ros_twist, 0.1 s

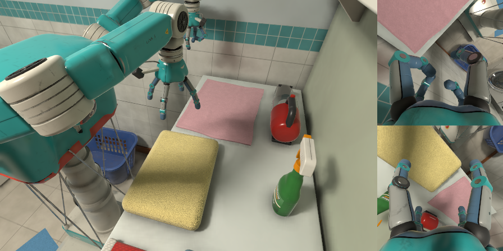R 412 76 226, 0 0 -100, 0 100 0, 126, tips 0 -73 123, 72 0 123, 0 72 123, -72 0 123. L 342 468 245, 0 0 -100, 0 -100 0, 44, tips 0 35 122, 19 0 91, 0 -23 112, -20 0 91. Camera 609 -388 568, -23 72 -66, 95 31 0

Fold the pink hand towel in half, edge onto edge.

right_twist: {linear: {x: 0.000, y: 0.000, z: 0.000}, angular: {x: 0.00, y: 0.00, z: 0.00}}
right_gripper: {position: 0.126}
right_thumb: {thumb_x: 0.000, thumb_y: 0.000, thumb_z: 0.000}
right_index: {index_x: 0.000, index_y: 0.000, index_z: 0.000}
right_middle: {middle_x: 0.000, middle_y: 0.000, middle_z: 0.000}
right_ring: {ring_x: 0.000, ring_y: 0.000, ring_z: 0.000}
left_twist: {linear: {x: 0.000, y: 0.000, z: 0.000}, angular: {x: 0.00, y: 0.00, z: 0.00}}
left_gripper: {position: 0.043}
left_thumb: {thumb_x: 0.000, thumb_y: -0.011, thumb_z: -0.003}
left_index: {index_x: 0.000, index_y: 0.000, index_z: 0.000}
left_middle: {middle_x: 0.000, middle_y: -0.018, middle_z: 0.014}
left_ring: {ring_x: 0.000, ring_y: 0.000, ring_z: 0.000}
